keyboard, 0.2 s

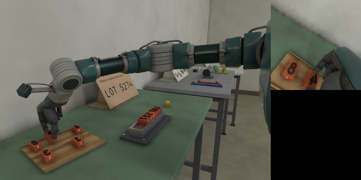R -277 280 555, -1 100 0, -77 0 64, 19, tips 15 23 124, 15 70 125, 7 43 70, -10 40 63, -21 39 57. Camera 1227, 0 25 97, 100 1 0

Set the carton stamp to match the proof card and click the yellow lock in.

> d17 r24 w3 q1 x15 middle 0 0 -1 ring 0 0 -1 little 0 1 0
